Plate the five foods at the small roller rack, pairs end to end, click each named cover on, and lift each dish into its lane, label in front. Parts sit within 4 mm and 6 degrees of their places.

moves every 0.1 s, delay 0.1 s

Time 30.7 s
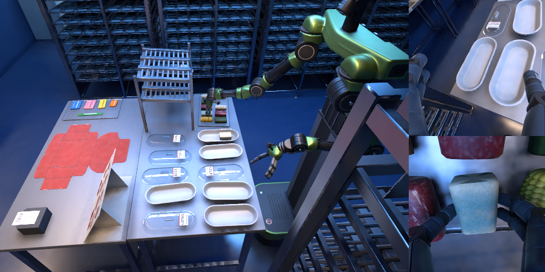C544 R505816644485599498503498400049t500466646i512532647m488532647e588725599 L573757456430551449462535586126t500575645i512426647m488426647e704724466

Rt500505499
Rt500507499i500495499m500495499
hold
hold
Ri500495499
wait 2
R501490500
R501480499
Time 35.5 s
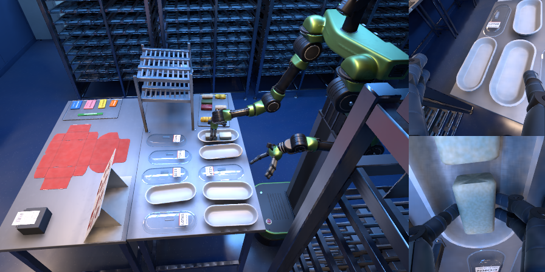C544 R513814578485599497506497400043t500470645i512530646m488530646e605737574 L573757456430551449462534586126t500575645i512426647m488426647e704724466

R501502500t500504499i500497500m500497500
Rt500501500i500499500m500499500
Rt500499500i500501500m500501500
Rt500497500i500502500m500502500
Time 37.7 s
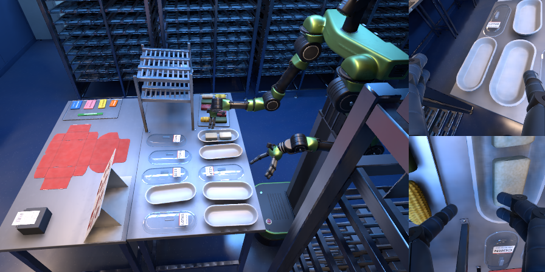C544 R511800598485599497503498400054t500464645i512535647m488535646e605737580 L573757456430551449463534586126t500575645i512426647m488426647e704724466

R494500563501503500500
R495500558501503500500
R496499547
R497499535
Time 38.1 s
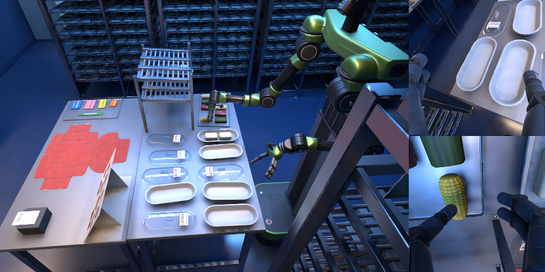C544 R508800620485599498500498400055t500464645i512535647m488536647e601735586 L573757456430551449462534586126t500575645i512426647m488426647e704724466

R499499521500501500500
hold
hold
hold
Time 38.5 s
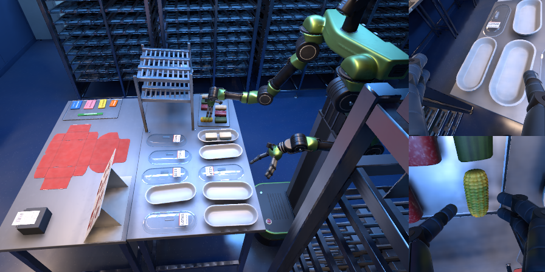C544 R508801626486599498499498400055t500464645i512535647m488536647e599734588 L573757456430551449462535586126t500575645i512426647m488426647e704724466

hold
R496506499
R492515498500500501500
R490526498
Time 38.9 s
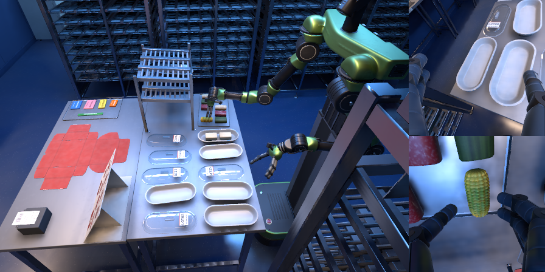C544 R507802626485599498499498400055t500464645i512535647m488536647e598733589 L573757456430551449462534586126t500575645i512426647m488426647e704724466

R492534498
R495533499
R498528499
R500517500
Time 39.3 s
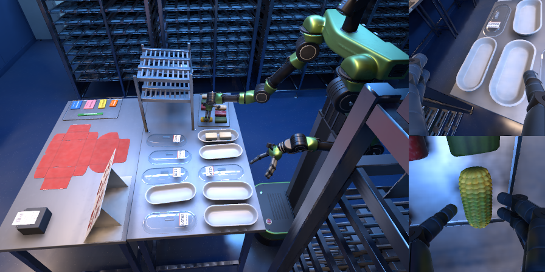C544 R504813625485599498499498400055t500464645i512535647m488536647e592730590 L572757456430551449462535586126t500575645i512426647m488426647e704724466

hold
hold
Rt500504500i500496500m500496500
Rt500512500i500488500m500488500
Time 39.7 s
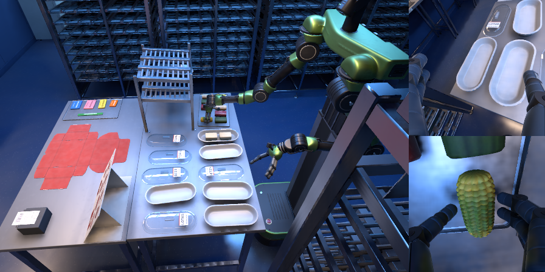C544 R504815625485599498499498400052t500466646i512534647m488534647e592730590 L573757456430551449462535586126t500575645i512426647m488426647e705724466

Rt500512500i500488500m500488500
Rt500511500i500488500m500488500
Rt500501499i500500499m500500499
Rt500505498i500498498m500498498
Rt500508497i500496498m500496498
